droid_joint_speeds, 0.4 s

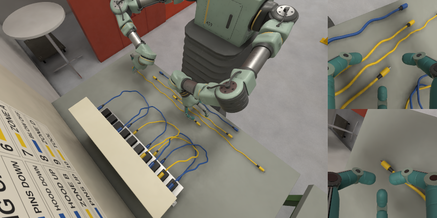R joints 81 40 -118 116 114 -134 46, 386 -348 68, -3 -67 -75, 3 75 -67, 25, tips 0 -20 133, 18 10 133, -18 10 133. L joints 83 13 -119 105 130 -124 51, 366 172 63, -13 62 -78, 1 78 62, 74, tips 0 45 145, 39 -23 146, -39 -23 146. Torso joints 465. Base. Camera 762 331 839, -31 -36 -88, -71 70 -3

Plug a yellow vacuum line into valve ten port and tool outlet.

[0.00, -0.01, -0.01, 0.01, -0.02, -0.01, 0.02, 0.83, 0.000, 0.000, 0.000, 0.000, 0.000, 0.000, 0.000, 0.000, 0.000, -0.15, 0.07, 0.07, -0.19, -0.07, 0.02, -0.18, 0.44, 0.000, 0.000, 0.000, 0.000, 0.000, 0.000, 0.000, 0.000, 0.000, -0.002, 0.000, 0.000, 0.000]
